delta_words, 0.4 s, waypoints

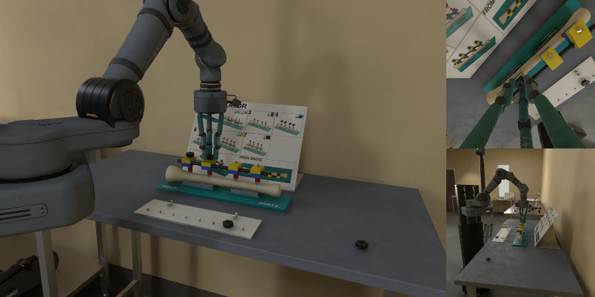R -36 295 1039, 0 100 1, 92 0 -40, 25. Base. Camera 1273, 1 26 97, 100 -2 0

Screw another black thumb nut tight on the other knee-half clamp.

R ccw 40 open 15 B500500500
